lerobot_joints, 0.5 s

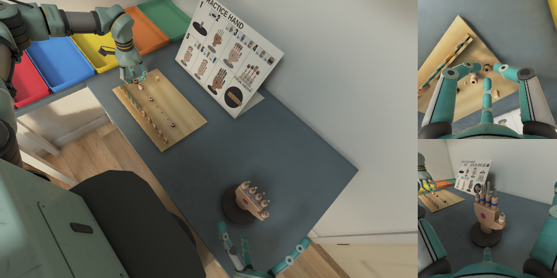R joints -26 42 -10 141 48 -13 109, 357 -145 164, 76 64 0, 56 -66 -50, 142, tips 0 -109 127, 96 55 129, -96 55 129. L joints 64 76 -79 82 -120 89 59, 419 564 41, 0 0 -100, 21 98 0, 27, tips 0 22 147, 19 -11 146, -19 -11 146. Torso joints 357. Base. Camera 199 -54 690, 38 29 -88, 75 -65 11
{"right_j1.pos": -26.2, "right_j2.pos": 41.5, "right_j3.pos": -10.2, "right_j4.pos": 141.0, "right_j5.pos": 48.4, "right_j6.pos": -12.5, "right_j7.pos": 109.1, "right_grip.pos": 100, "right_thumb_x.pos": 0.0, "right_thumb_y.pos": -109.1, "right_thumb_z.pos": 127.4, "right_index_x.pos": 95.6, "right_index_y.pos": 55.3, "right_index_z.pos": 128.6, "right_middle_x.pos": -95.6, "right_middle_y.pos": 55.2, "right_middle_z.pos": 128.6, "left_j1.pos": 63.8, "left_j2.pos": 76.0, "left_j3.pos": -79.1, "left_j4.pos": 82.5, "left_j5.pos": -120.5, "left_j6.pos": 88.8, "left_j7.pos": 58.5, "left_grip.pos": 19, "left_thumb_x.pos": 0.0, "left_thumb_y.pos": 21.5, "left_thumb_z.pos": 146.6, "left_index_x.pos": 18.9, "left_index_y.pos": -10.8, "left_index_z.pos": 146.3, "left_middle_x.pos": -18.7, "left_middle_y.pos": -11.2, "left_middle_z.pos": 146.3, "t1.pos": 357.2, "forward.pos": 0.0, "left.pos": 0.0, "turn_left.pos": 0.0}

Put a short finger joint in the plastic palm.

{"right_j1.pos": -26.2, "right_j2.pos": 41.5, "right_j3.pos": -10.2, "right_j4.pos": 141.0, "right_j5.pos": 48.4, "right_j6.pos": -12.5, "right_j7.pos": 109.1, "right_grip.pos": 100, "right_thumb_x.pos": 0.0, "right_thumb_y.pos": -109.2, "right_thumb_z.pos": 127.3, "right_index_x.pos": 95.3, "right_index_y.pos": 55.0, "right_index_z.pos": 128.9, "right_middle_x.pos": -95.3, "right_middle_y.pos": 55.0, "right_middle_z.pos": 128.9, "left_j1.pos": 62.0, "left_j2.pos": 75.4, "left_j3.pos": -79.2, "left_j4.pos": 81.6, "left_j5.pos": -119.7, "left_j6.pos": 86.3, "left_j7.pos": 59.3, "left_grip.pos": 19, "left_thumb_x.pos": 0.0, "left_thumb_y.pos": 21.0, "left_thumb_z.pos": 146.5, "left_index_x.pos": 19.0, "left_index_y.pos": -10.8, "left_index_z.pos": 146.2, "left_middle_x.pos": -18.9, "left_middle_y.pos": -11.2, "left_middle_z.pos": 146.3, "t1.pos": 357.2, "forward.pos": -0.1, "left.pos": 0.1, "turn_left.pos": 0.0}
